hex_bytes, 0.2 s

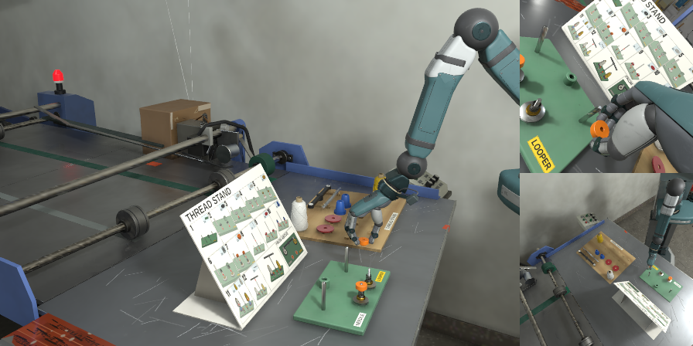R 266 648 1343, 0 100 1, -100 0 8, 21, tips 14 28 124, 24 64 125, 6 63 125. Base. Camera 757, -1 32 95, 100 2 0

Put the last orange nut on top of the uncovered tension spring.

A387F27E17FE7F36C9F14800800800800800800800800800800800800
